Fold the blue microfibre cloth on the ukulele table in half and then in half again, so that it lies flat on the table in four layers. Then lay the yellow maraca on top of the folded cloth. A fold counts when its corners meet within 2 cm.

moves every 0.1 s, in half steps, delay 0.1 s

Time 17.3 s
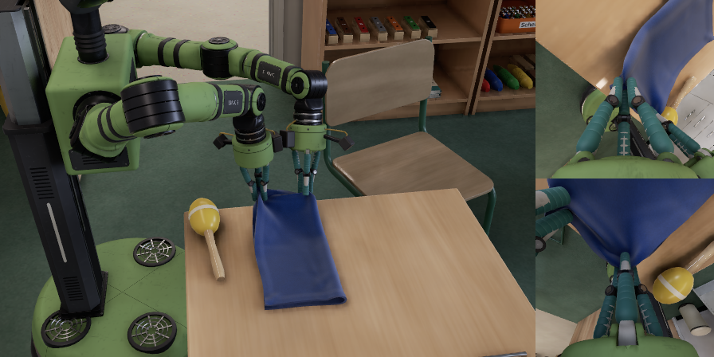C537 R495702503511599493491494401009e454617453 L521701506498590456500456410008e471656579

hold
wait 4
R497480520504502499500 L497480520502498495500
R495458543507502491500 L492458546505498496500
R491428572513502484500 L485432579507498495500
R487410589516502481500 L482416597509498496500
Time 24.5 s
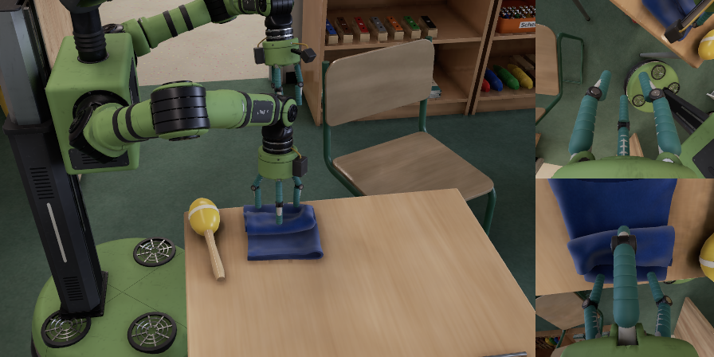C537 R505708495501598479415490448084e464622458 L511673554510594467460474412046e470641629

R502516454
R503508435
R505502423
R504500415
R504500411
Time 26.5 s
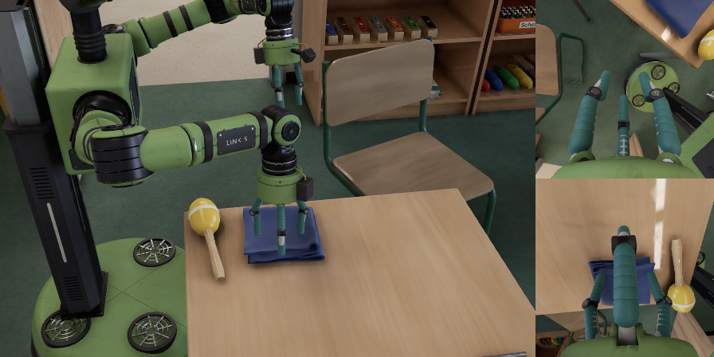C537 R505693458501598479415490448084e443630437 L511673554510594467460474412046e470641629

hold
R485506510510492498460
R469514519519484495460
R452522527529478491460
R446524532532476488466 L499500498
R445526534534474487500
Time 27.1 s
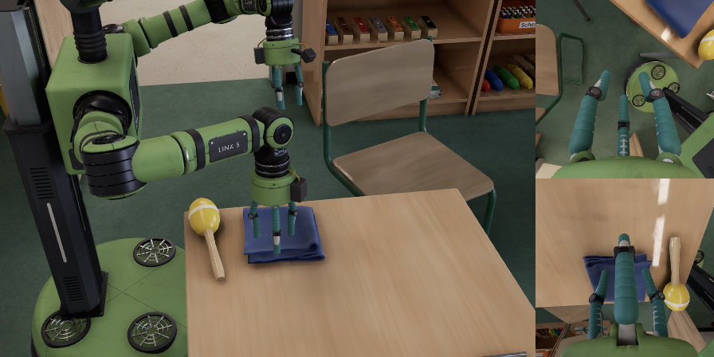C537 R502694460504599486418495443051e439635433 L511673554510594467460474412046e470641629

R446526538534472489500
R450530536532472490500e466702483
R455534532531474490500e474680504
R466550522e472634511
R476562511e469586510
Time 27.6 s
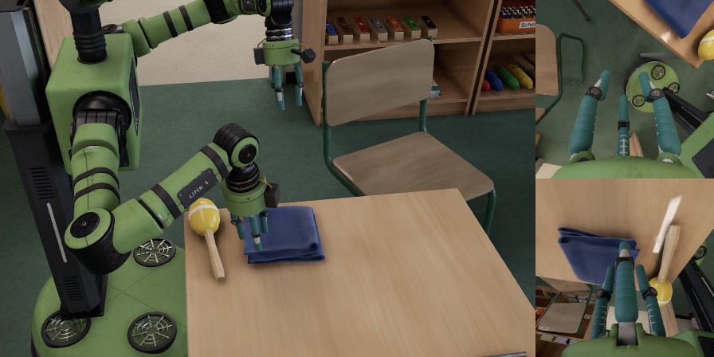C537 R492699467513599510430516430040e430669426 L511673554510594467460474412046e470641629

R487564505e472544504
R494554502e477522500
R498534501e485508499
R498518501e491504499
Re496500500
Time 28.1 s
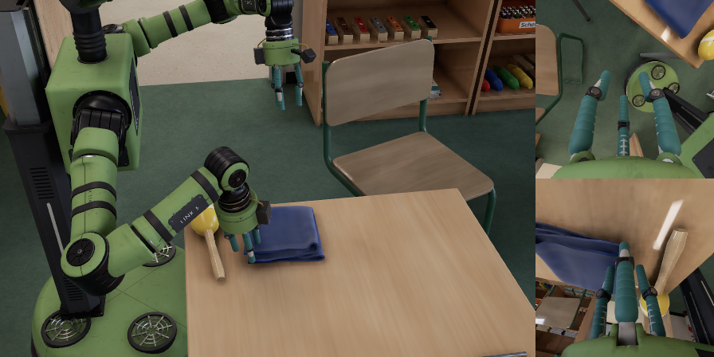C537 R489709468514598515433520429040e425680428 L511673554510594467460474412046e470641629

hold
hold
hold
R500498500502500499460
hold
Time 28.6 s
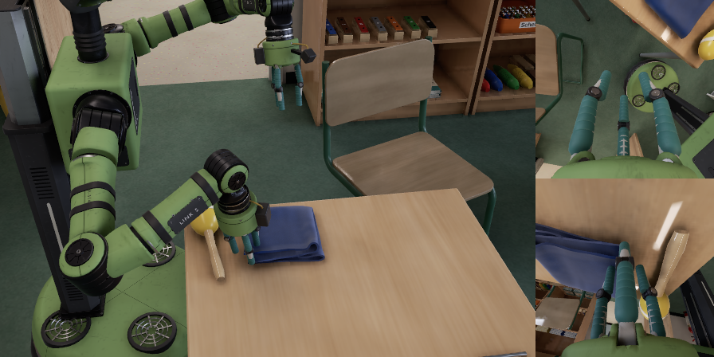C537 R489710468514598515433520429040e425680428 L511673554510594467460474412046e470641629

R502496499
R502496499
hold
R500498500
hold
hold
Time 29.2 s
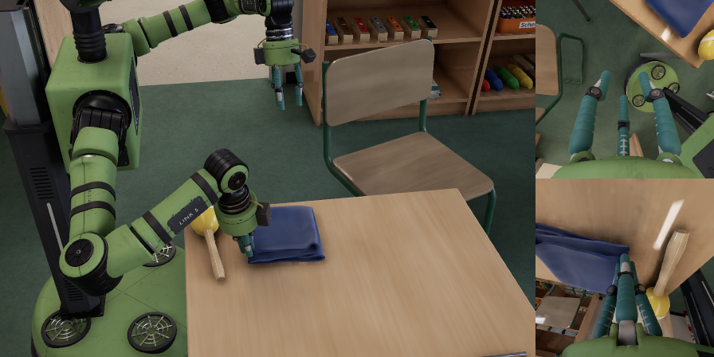C537 R489710468514598516433521429005e425680428 L511673554510594467460474412046e470641629

R504498494
R507496491
R512494487
R514496486
hold
R506500493
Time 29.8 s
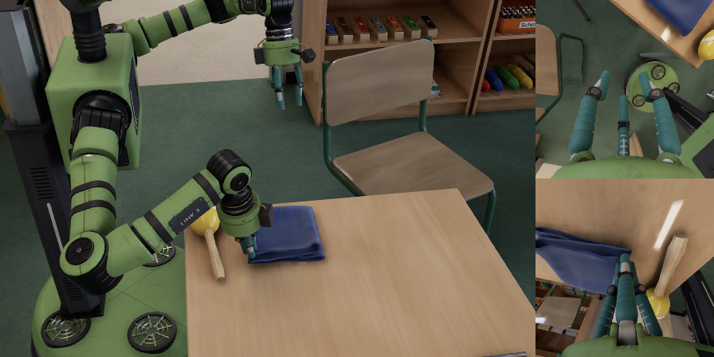C537 R491709466514598516433521429005e425679427 L511673554510594467460474412046e470641629

hold
hold
hold
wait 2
R500500500500500500531
hold
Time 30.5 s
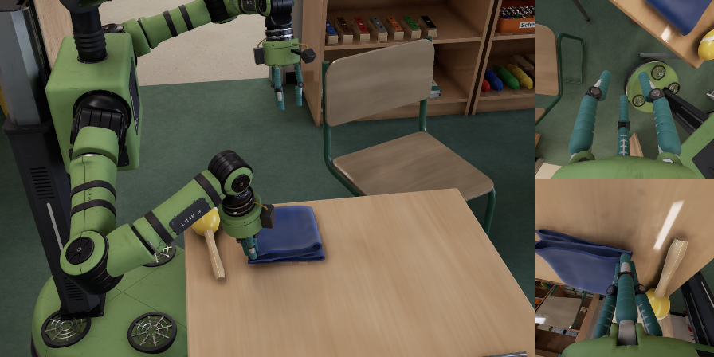C537 R491709466514598516433521429005e425679427 L511673554510594467460474412046e470641629

hold
hold
R500494500
R499482498
R500460496
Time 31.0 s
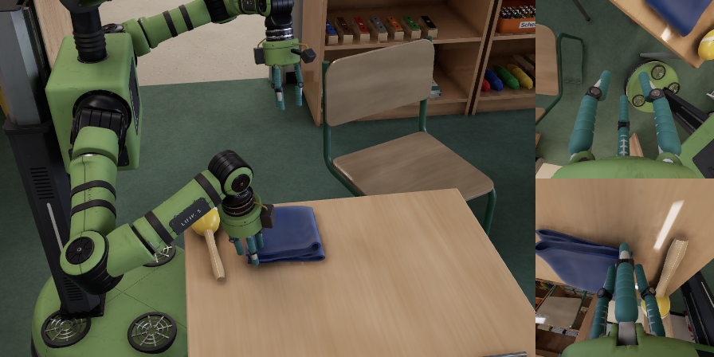C537 R491709466514598516433521429036e425679427 L511673554510594467460474412046e470641629

R502434493
R501416491
R500412494
R500424496
R499450498
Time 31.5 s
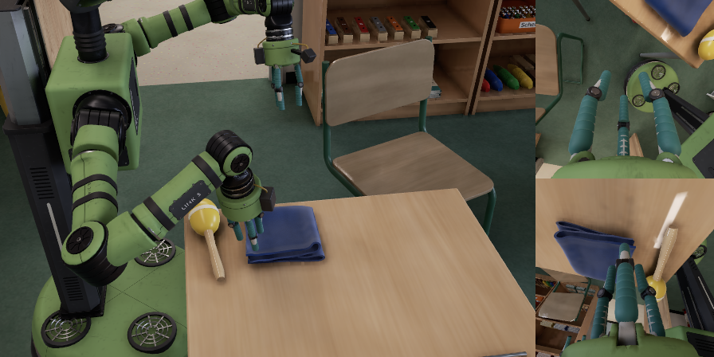C537 R491696464514598515433521429036e428673426 L511673554510594467460474412046e470641629

hold
hold
hold
hold
R482498520496490506540
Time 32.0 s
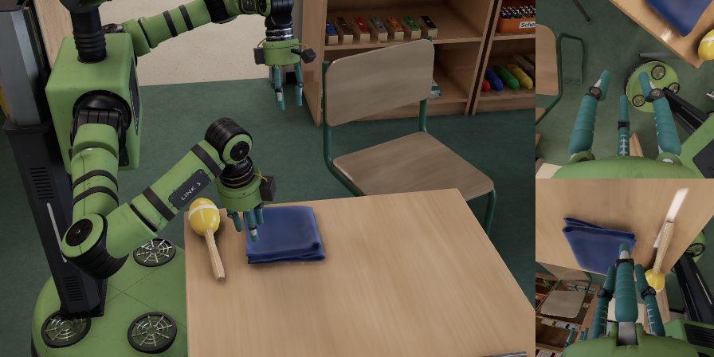C537 R491691464514598516433521429036e429668426 L511673554510594467460474412046e470641629

R461496543494478513540
R432494573489462521540
R409492597487450527540
R394494609484442532521
R387500614485440534500e537358529
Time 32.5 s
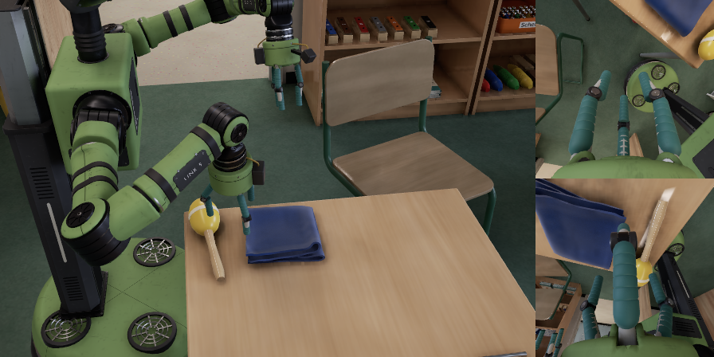C537 R482690475502599511446511416099e430660426 L511673554510594467460474412046e470641629

R398504603487446533500
R413508587489456528500
R443506558495470519500
R467504532
hold
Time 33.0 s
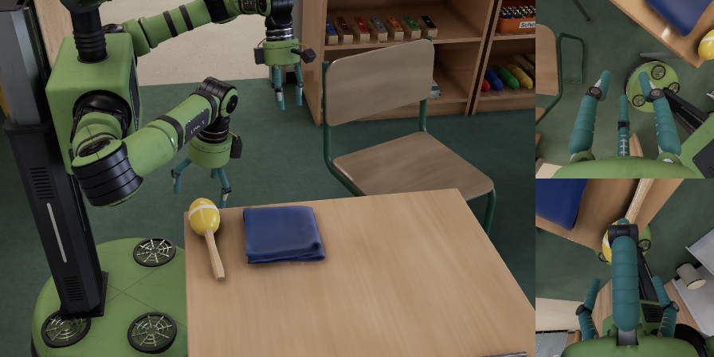C537 R465691492482598500474495404101e437635433 L511673554510594467460474412046e470641629

hold
hold
hold
R498528501
R498556501502500499500
R498586501 L500500500
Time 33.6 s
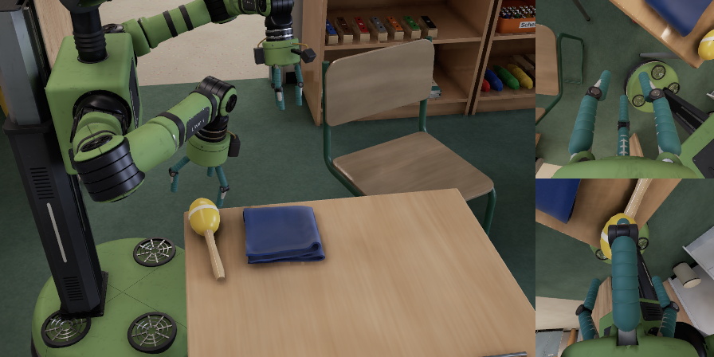C537 R464691493481598500475496403101e438634433 L511673554510594467460474412046e470641629

R498596501
R498594501
R498584501
R498558501e513520499
R500532500500498500500
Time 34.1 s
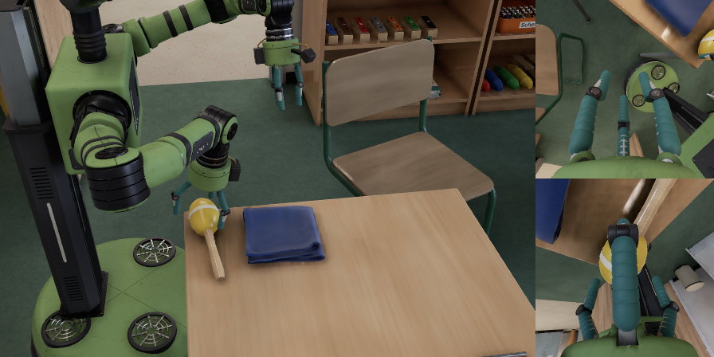C537 R464708493481598501475496403101e441639433 L511673554510594467460474412046e470641629

hold
R500504500
hold
hold
R500500500502500499460
R502500499502500499460
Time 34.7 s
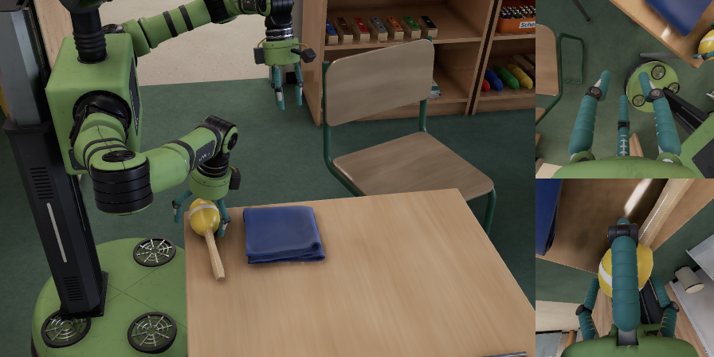C537 R464712493481598501476496403101e442640433 L511673554510594467460474412046e470641629

R502500499500500500460
R502502499500500500463
R500502500
R500498500
R500484500
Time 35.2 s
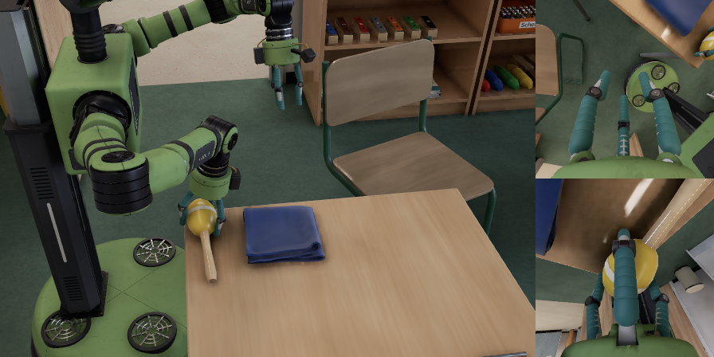C537 R464712493481598501476496403076e442640433 L511673554510594467460474412046e470641629

R500464500
R500432500
R500412500
R500424500
hold
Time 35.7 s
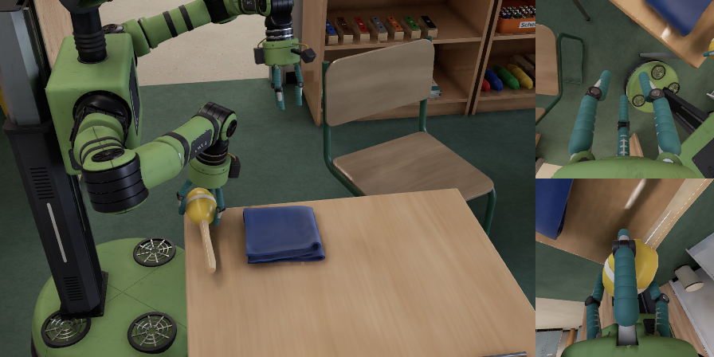C537 R464703493481598502476497403076e440639432 L511673554510594467460474412046e470641629

hold
hold
R500498500
hold
R504498500499504498500
R529498502499514498500
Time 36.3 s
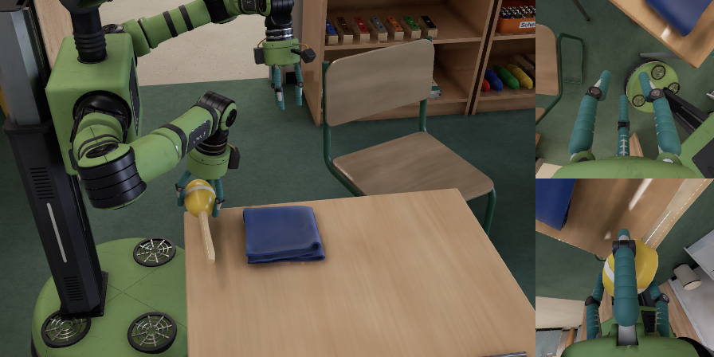C537 R464699493481598501476497403076e439637433 L511673554510594467460474412046e470641629

R559496503500530500500
R599496507500548500500e540464532
R630494508500564500500e553458544
R650492511499572498500e563456553
R658492510499576498500
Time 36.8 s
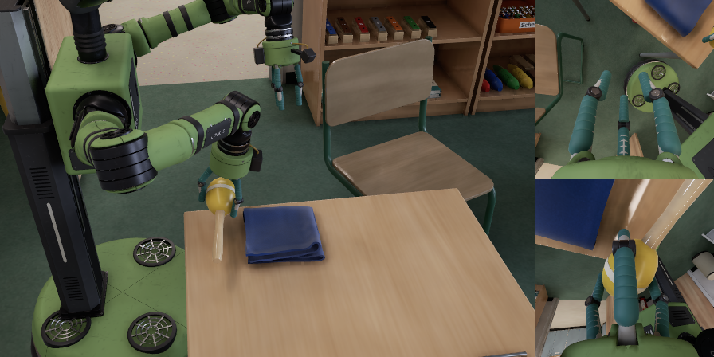C537 R478698494481598506453496412076e444632436 L511673554510594467460474412046e470641629

R659492512501576497500
R656494511501576497500
R645502511501570497500
R628516509501562497500
R588540507499544498500
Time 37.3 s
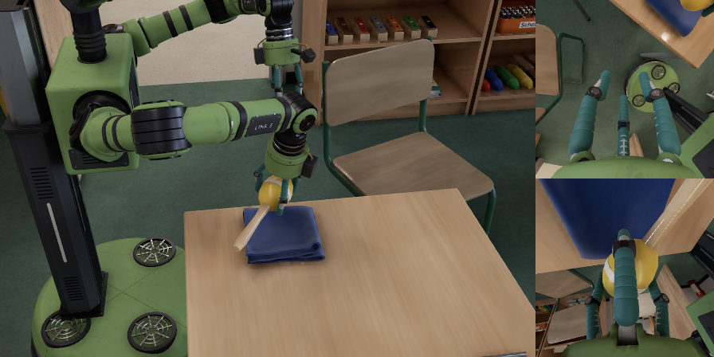C537 R507697495486598514417496444076e457625449 L511673554510594467460474412046e470641629

R553558503
R522562500
R508554499
R502536499
hold
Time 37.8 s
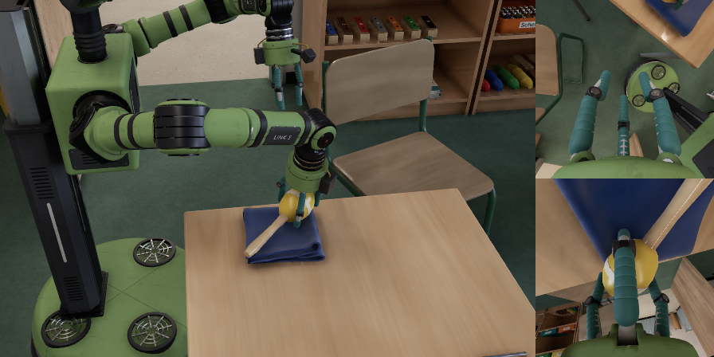C537 R516707496489598515410496457076e465628454 L511673554510594467460474412046e470641629

hold
hold
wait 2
R500502500500500500522
hold
R500502500
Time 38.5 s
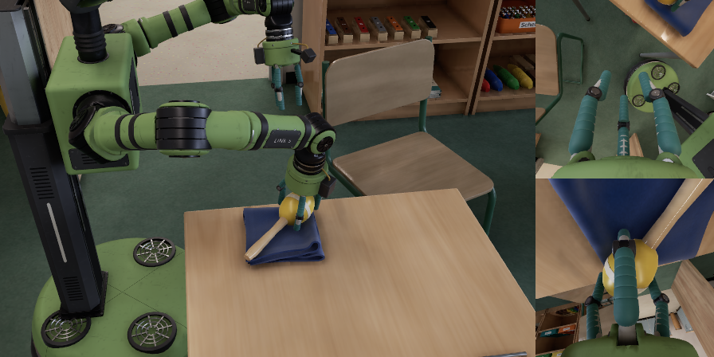C537 R516708496489598515410497457078e465629454 L511673554510594467460474412046e470641629

R500496500
R502470495
R506436489
R507402480
R504382473
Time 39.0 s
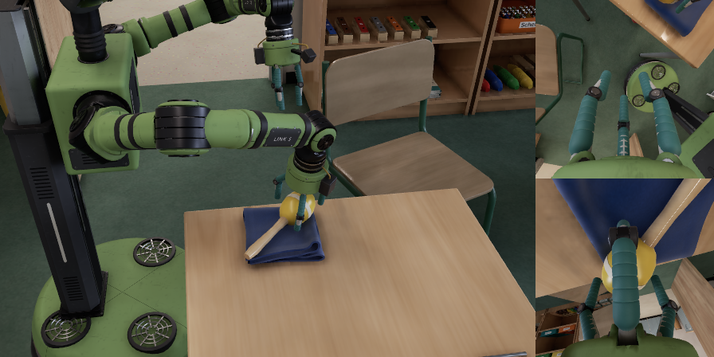C537 R517705495489598515410497457098e465628454 L511673554510594467460474412046e470641629

R496374463
R487374456
R481382450500500500500
R479396452
R485428465
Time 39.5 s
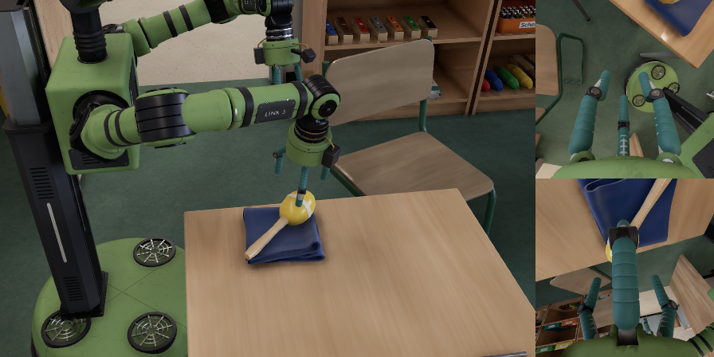C537 R516683489490598515410497457098e458622452 L511673554510594467460474412046e470641629

R490460480
hold
hold
hold
hold
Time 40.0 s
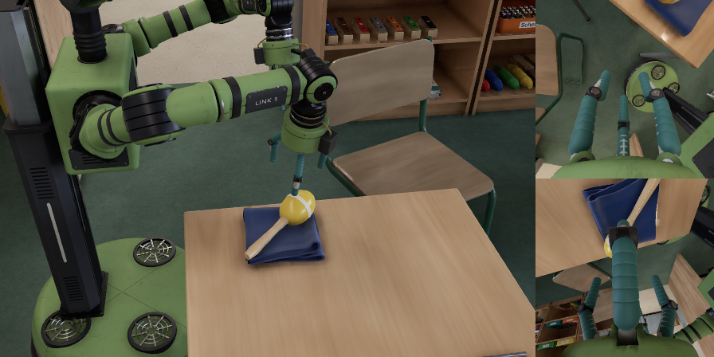C537 R514674484489598516410497457098e454620451 L511673554510594467460474412046e470641629

hold
R500500500
hold
hold
hold
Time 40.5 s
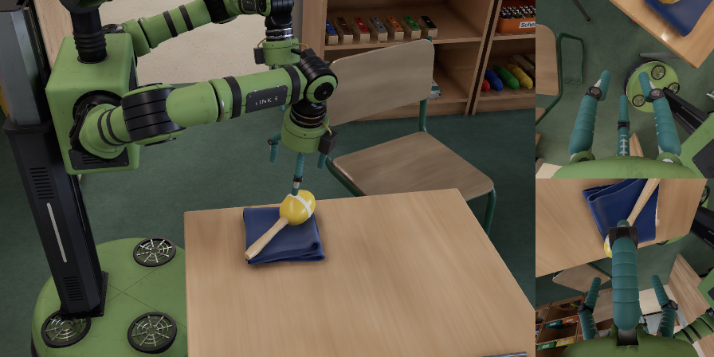C537 R514673484489598515410497457098e454620451 L511673554510594467460474412046e470641629

hold
hold
hold
hold
hold
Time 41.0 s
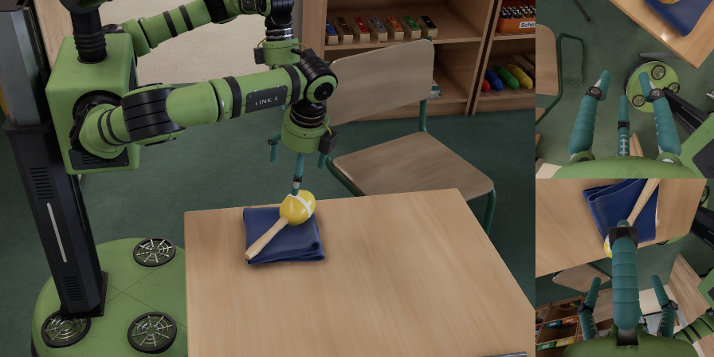C537 R514673484489598515410497457098e454620451 L511673554510594467460474412046e470641629

done
